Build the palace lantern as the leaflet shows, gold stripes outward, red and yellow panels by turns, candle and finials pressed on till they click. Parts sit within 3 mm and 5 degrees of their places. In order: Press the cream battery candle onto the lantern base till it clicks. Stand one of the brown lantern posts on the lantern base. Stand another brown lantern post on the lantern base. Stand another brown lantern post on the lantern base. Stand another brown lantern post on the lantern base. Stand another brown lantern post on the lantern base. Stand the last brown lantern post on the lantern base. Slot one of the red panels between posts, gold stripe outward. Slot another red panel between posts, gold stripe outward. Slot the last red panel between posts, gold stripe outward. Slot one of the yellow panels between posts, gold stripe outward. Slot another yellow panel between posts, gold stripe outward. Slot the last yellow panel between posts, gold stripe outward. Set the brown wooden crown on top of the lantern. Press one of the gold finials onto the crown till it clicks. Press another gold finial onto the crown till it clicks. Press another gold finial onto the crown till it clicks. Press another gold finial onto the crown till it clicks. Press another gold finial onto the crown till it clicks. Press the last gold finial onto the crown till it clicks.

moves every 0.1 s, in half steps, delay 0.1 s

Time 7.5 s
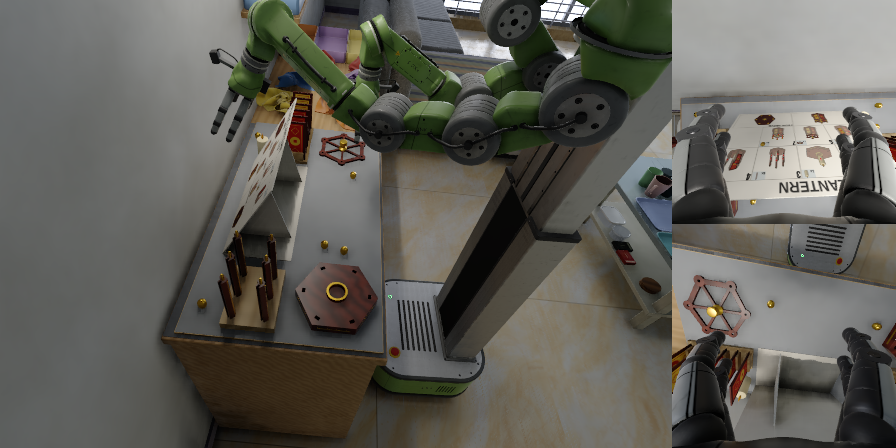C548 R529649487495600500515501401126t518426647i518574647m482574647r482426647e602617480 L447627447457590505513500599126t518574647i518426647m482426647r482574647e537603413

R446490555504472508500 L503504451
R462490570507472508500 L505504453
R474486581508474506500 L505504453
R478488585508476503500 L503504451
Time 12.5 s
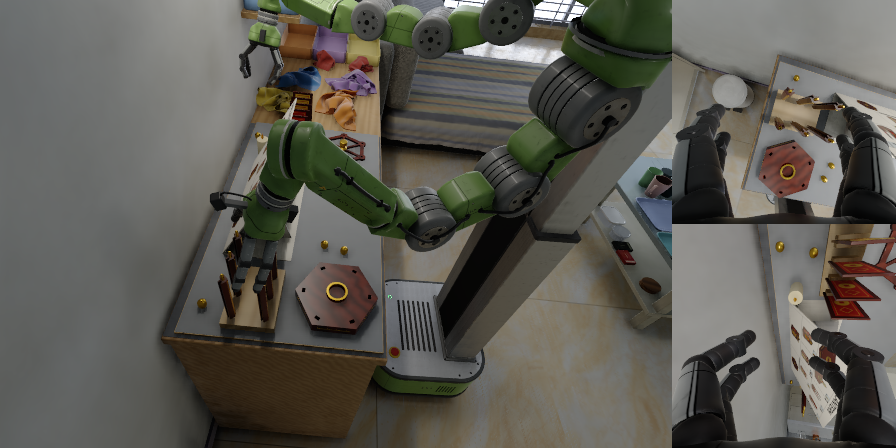C548 R452637526483594469598515490061t518461646i518538647m482538647r482462647e534584512 L471635350463593501479491597126t518574647i518426647m482426647r482574647e554623366

R501498496 L514484432508470493500
R501498496503500500500 L513484436507468495500
R501498496 L515488443507468495500
R502496497 L517490447507470495500
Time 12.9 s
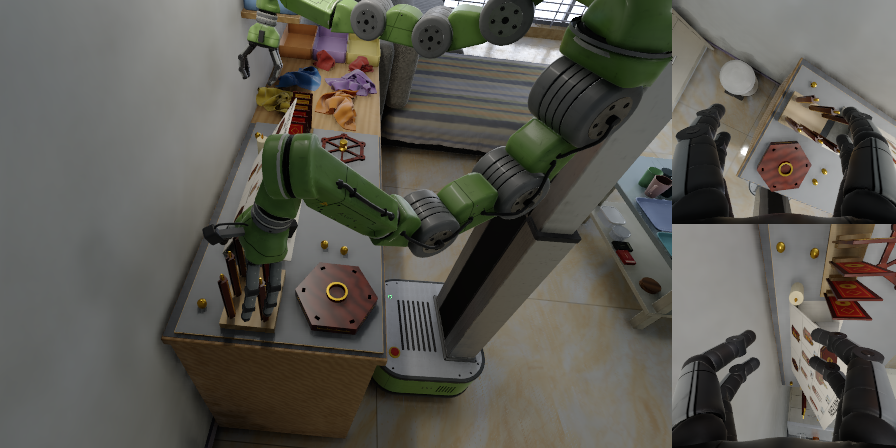C548 R451638526484594470599514491061t518461646i518538647m482538647r482462647e533584512 L473633336466594499457486589126t518574647i518426647m482426647r482574647e552619360

R502496497 L520494452508470493500
R501498496503500500500 L521496458507468495500
R502498494 L523496462507468495500
R502498494 L524496463505468494500
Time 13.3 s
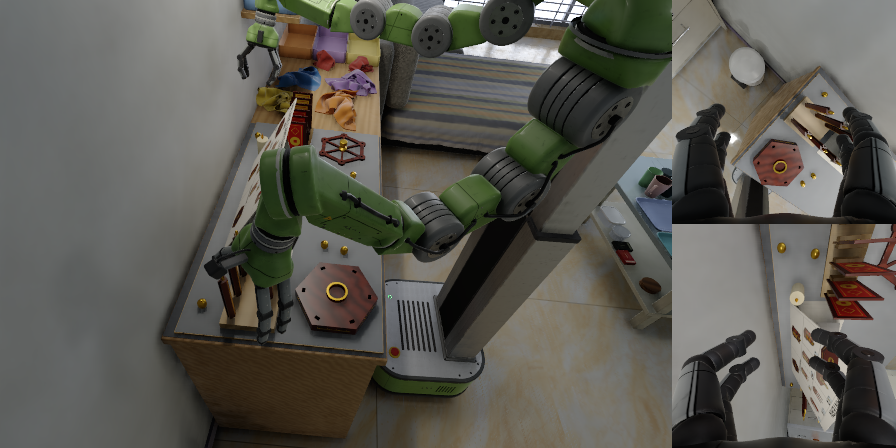C548 R451638525484594472599514491061t518461646i518538647m482538647r482462647e533583511 L477632326471596497437483576126t518574647i518426647m482426647r482574647e552616355

R501498496 L525496466505468494500
R501496496503500500500 L525500469507468495500
L526500470507470495500
R504496495 L526498470505470494500
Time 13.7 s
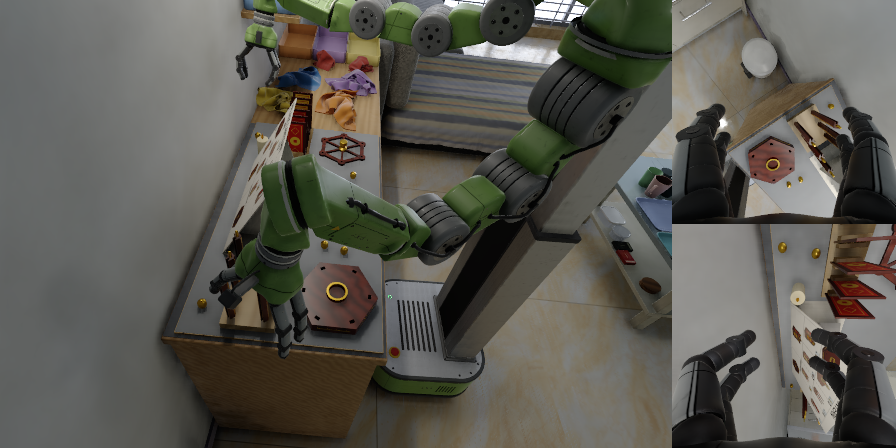C548 R450638524484595473599514491061t518461646i518538647m482538647r482462647e532582511 L482631319476597495420483558126t518574647i518426647m482426647r482574647e553614352

R502498494 L526498470505468494500
R501498496503500500500 L525498469504468495500
R502496497 L522498472504468495500
R502496497 L522498469507468495500
